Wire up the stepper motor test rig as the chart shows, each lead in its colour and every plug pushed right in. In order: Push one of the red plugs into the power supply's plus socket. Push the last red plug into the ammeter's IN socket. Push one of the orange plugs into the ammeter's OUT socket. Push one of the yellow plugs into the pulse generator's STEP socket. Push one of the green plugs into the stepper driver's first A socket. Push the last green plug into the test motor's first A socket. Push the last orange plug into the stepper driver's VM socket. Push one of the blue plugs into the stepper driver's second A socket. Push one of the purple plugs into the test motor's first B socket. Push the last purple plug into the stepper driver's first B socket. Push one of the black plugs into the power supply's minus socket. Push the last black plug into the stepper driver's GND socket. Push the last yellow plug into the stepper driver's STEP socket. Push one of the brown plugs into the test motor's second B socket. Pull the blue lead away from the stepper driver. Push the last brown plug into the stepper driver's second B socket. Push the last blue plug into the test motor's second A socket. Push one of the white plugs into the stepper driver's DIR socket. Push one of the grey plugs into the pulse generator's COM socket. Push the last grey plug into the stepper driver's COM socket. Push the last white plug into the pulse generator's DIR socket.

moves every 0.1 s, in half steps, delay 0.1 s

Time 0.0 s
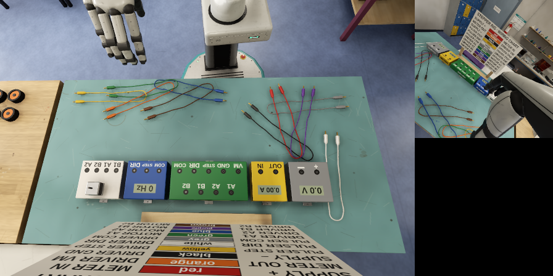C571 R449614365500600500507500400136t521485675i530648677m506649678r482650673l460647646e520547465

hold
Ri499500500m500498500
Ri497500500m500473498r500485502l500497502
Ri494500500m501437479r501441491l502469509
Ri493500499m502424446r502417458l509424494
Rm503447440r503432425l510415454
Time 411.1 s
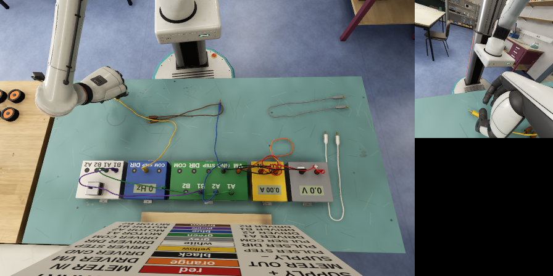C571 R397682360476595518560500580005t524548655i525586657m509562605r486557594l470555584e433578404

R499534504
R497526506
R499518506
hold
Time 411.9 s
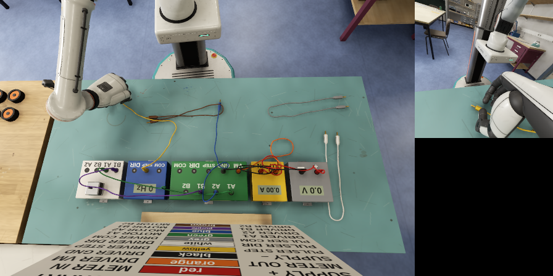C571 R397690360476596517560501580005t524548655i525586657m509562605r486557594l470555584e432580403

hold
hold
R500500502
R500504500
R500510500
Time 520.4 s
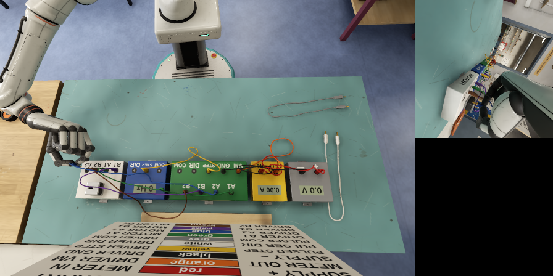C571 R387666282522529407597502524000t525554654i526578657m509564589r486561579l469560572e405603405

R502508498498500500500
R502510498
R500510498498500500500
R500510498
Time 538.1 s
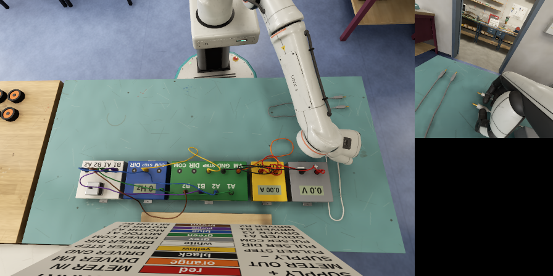C571 R602693312503596529599501485005t524547655i526585657m509561606r486557593l470555585e530595383

R485498504
R483496503
R481496505
R483496505
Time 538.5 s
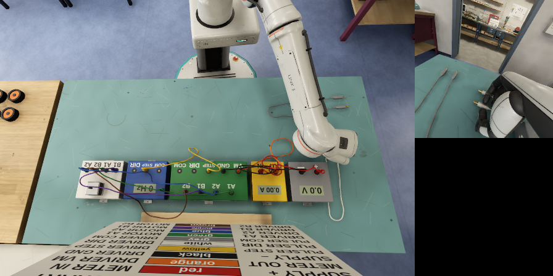C571 R599693312503596528599501485005t524547655i526585657m509561606r486557593l470555585e528593384

R487498504
hold
hold
hold
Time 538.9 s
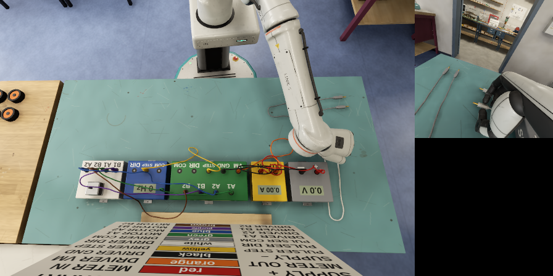C571 R597693313503596528599501485005t524547655i526585657m509561606r486557593l470555585e528593384

R500500500500498500500
R502502500500496500500
R504504501500494500500
R502504500500492500500
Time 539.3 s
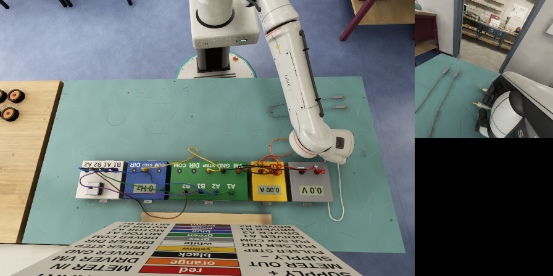C571 R597694313503596529599501487005t524547655i526585657m509561606r486557593l470555585e528595383

R502504500500490500500
R504504501500490500500
R504502501500492500500
R500502500
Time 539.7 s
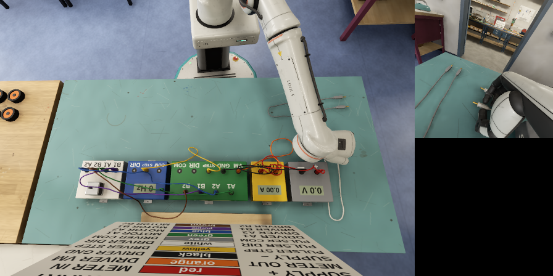C571 R598695312500596529600501494005t524547655i526585657m509561606r486557593l470555585e530599381

Rt500501500
R498502502
Rt500503500i500497500
Rt500505500i500495500
hold
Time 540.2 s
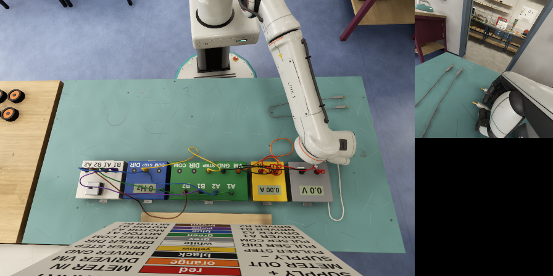C571 R599695312500596529600501495002t525549654i526584657m509561605r486557593l470555585e530600381

Rt499503500i500495500
Rt499502500i500495500
Rt500499499i500499499l500500499
Rt500501498i500498498m500500496r500500497l500501497
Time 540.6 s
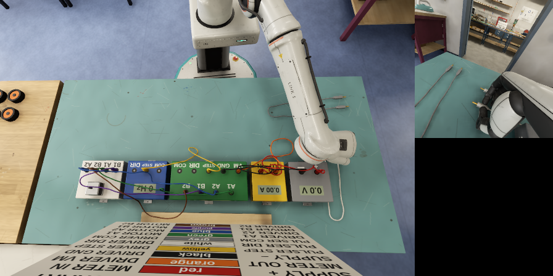C571 R599695312500596529600501495000t525553655i526580657m509561605r486557593l470555585e530600381

Rm500500495r500500496l501500496
Rt500503499i500497499r500500496l501501496
Rt500503500m500500495r500500496l501501496
Rr500500496l501501496
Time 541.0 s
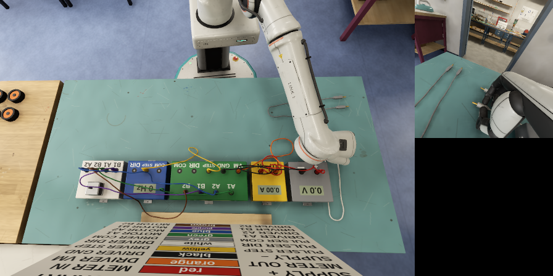C571 R599696312500596529600501495000t525552653i526580656m509561600r486557589l470556580e530600381

Rm500500496r500501496l500501497
Rm500500496r500501496l500501497
hold
Rm500501497r499501497l500501498
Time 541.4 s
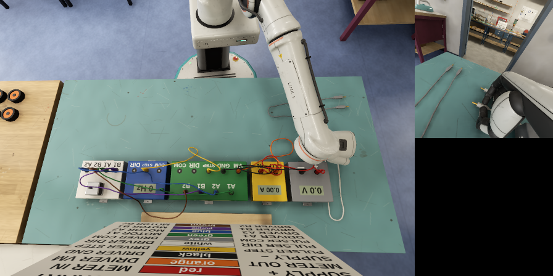C571 R599696312500596529600501495000t525553654i526580656m509562595r486558584l470558576e530600381

R498498502
R498490502
R498482502m500501499r500502499
R498478502i500497499
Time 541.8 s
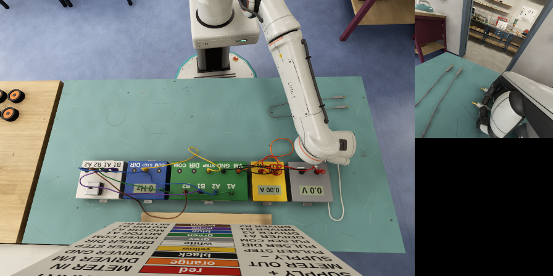C571 R598695312500596529600501495000t525553654i526579656m509563592r486559582l469558574e530599381

R498478502i500498500r500501500
R498480502t500501500m500499502r500500502l501499501
R498480502m500499503r500499503l501499502
Rt500502499m500499504l501499502
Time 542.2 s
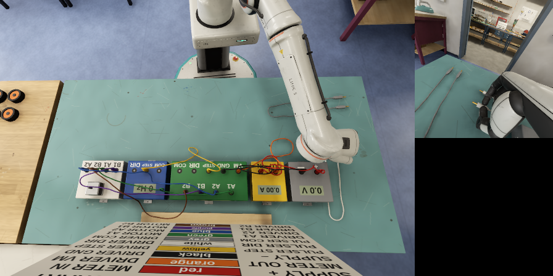C571 R598691312500596529600501495000t525553654i526579657m509562593r486560583l470558575e529597382

Rr500499502l500500502
hold
hold
R499482508498498500500t501503499i501497499
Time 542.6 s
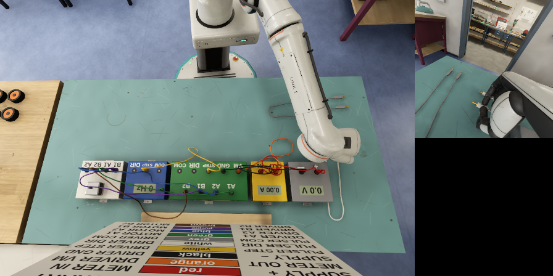C571 R598690312500596529600501495000t525553654i526579657m509562596r486558585l469557577e529597382

R499466516t501504498i501496498m500501498r500501498l501500498
R502448525498498498500t501505498i501495498m500501497r500501497l500501497
R503438529496496497500m500501496r500501496
R503420531491494494500t501506497i501494497m500501496r499501497l500501497
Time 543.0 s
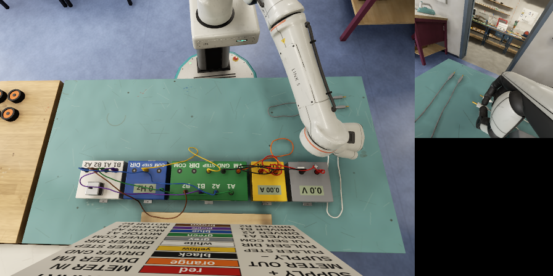C571 R599682316501596527600500497000t525553654i526578657m509563593r486559583l469558575e528588387

R503410533489490492500t501507497r499501497
R499406532486486489500t501508496i501492496r499502498
R497408532484484487500t501509496i501491495m500500499
R493406531482486487500t501510495r500501499
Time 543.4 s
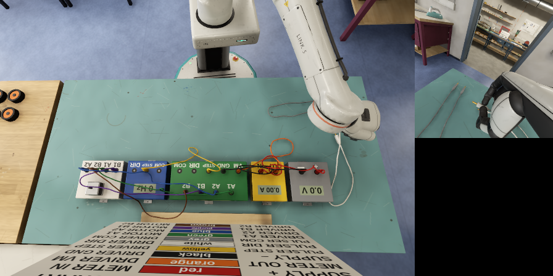C571 R600663322506598517600494505000t525554654i526578657m509564590r485561580l469559573e525574398

R489408529482486487500t501511495i502490495
R486410524480484486500
R484416522480486486500
R482420521480486486500
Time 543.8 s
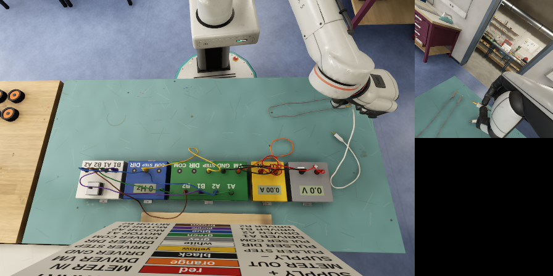C571 R598643326515599502597485518000t525554654i526578657m509564589r486561580l469559573e519563410

R480422521478486486500
R476430520478488486500
R472432522478490488500
R468434521478490488500
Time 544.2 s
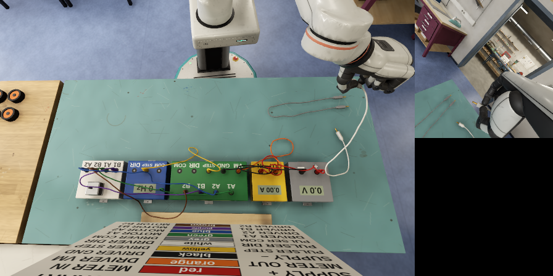C571 R595627330526596486593479530000t525554654i526578657m509564589r486561580l469559573e513555422

R464432518478490488500
R459436517475492490500
R455442517475494492500
R455446517475494492500t501509496i501491495l500501499
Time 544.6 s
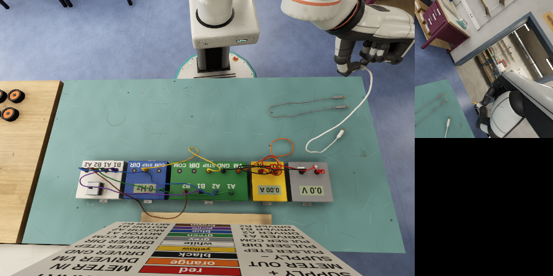C571 R588612332535589470589478540000t525554654i526578657m509564589r486561580l469559573e507550435

R453448514473496491500t502510495i502490494
R447454513473498491500
R439456512473500491500l501500500
R432464509475502494500
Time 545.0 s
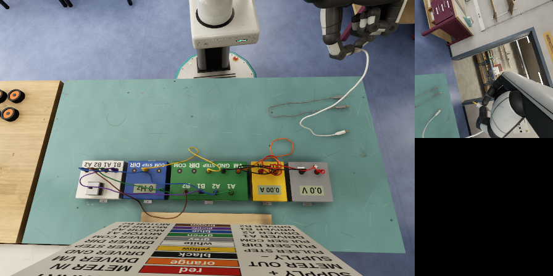C571 R577601334542577453587481546000t525554655i526578657m509564589r486561579l468560572e502548449

R424474505474504496500
R416482504472506497500
R412486503472508497500
R412492503474510500500
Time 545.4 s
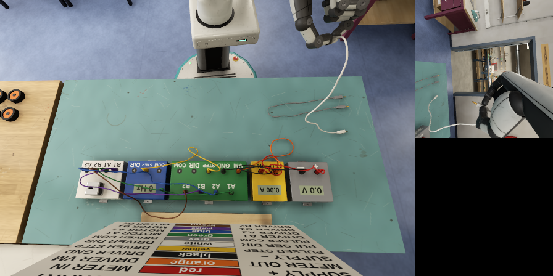C571 R560594334543563436588487547000t525554655i526578657m509564589r486561579l469560572e501547462

R413502501476512500500
R413512498478512500500
R412520493479514503500
R412530491481514503500
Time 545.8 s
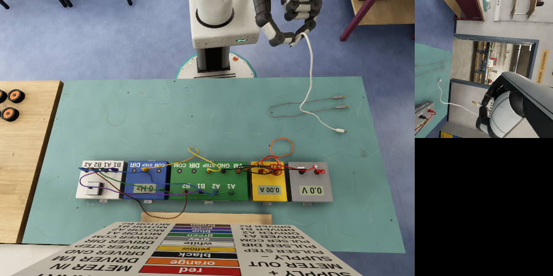C571 R540594334539549422591494541000t525554655i526578657m509564589r486561579l469560572e503548470

R415538490483514503500
R415544486485516504500
R418550482487516504500
R422554479489514502500
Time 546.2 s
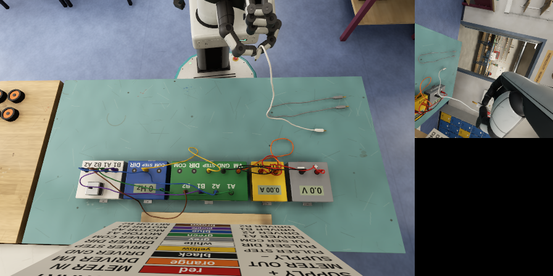C571 R521602330529538412595500532000t525554655i526578657m509564589r486561579l469560572e505548468

R429556474489514502500
R432560472491512503500
R434562471494512501500
R436564469494512501500
